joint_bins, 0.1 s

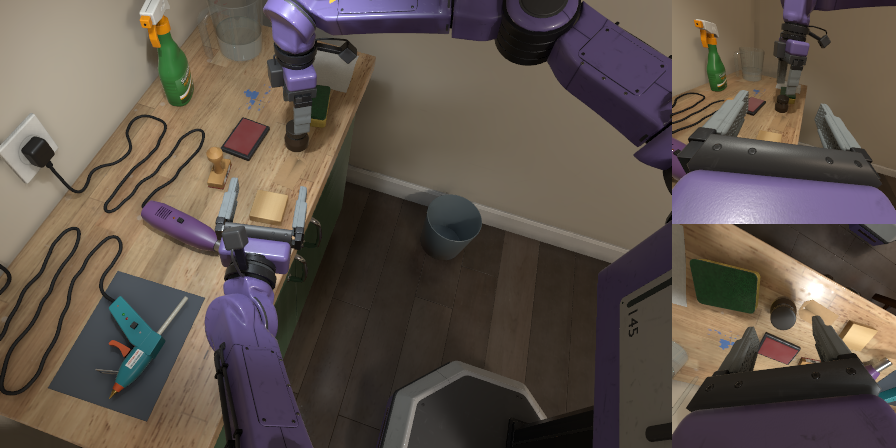R joints 98 36 63 49 82 93 127, 650 -369 98, 0 0 -100, -57 82 -1, 75. L joints 87 10 59 64 68 -43 47, 610 -146 149, 23 -97 -3, -97 -23 -3, 94. Torso joints 729. Camera 426 204 730, 10 -50 -86, -95 -31 7

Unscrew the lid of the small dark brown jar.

128 128 128 128 128 128 128 203 127 129 130 129 129 130 124 255 128
